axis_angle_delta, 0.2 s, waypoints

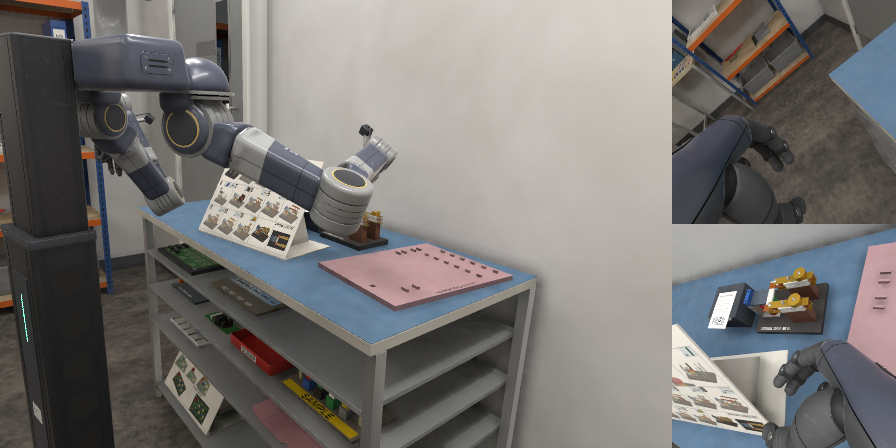R 506 -166 187, -24 87 -43, 87 -1 -50, 36, tips 15 21 125, 24 72 126, 7 72 125, -10 40 66, -21 39 60. L 263 536 193, 0 0 -100, -18 -98 0, 35, tips 16 -22 124, 24 -72 125, 7 -72 126, -10 -40 66, -22 -39 59. Base. Camera -415 -967 428, 74 62 -25, 65 -76 4

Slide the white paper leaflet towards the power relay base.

done
